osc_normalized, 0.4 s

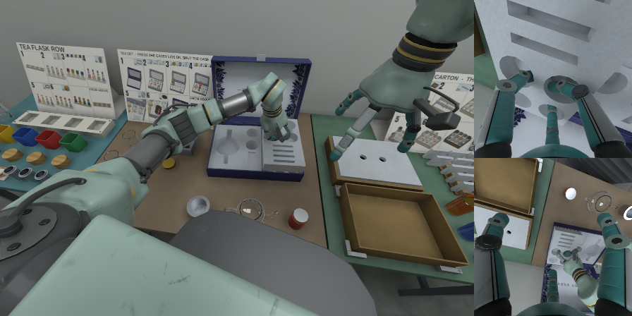R 441 -106 330, 0 0 -100, 0 100 0, 142, tips 0 -82 147, 71 41 147, -71 41 147. L 623 77 81, 25 -16 -95, -85 43 -30, 31, tips 0 -1 142, 29 -19 150, -29 -19 150. Base. Head 22 52. Camera 96 28 608, 56 23 -80, 37 -93 0

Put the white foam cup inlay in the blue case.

[0.000, 0.000, 0.000, 0.000, 0.000, 0.000, -1.00, 0.000, 0.000, 0.000, 0.000, 0.000, 0.000, 0.000, 0.000, 0.000, 0.002, -0.002, -0.066, 0.004, 0.004, 0.002, 0.78, 0.000, 0.000, 0.000, 0.000, 0.000, 0.000, 0.000, 0.000, 0.000, 0.000, 0.000, 0.000, 0.000, 0.000]
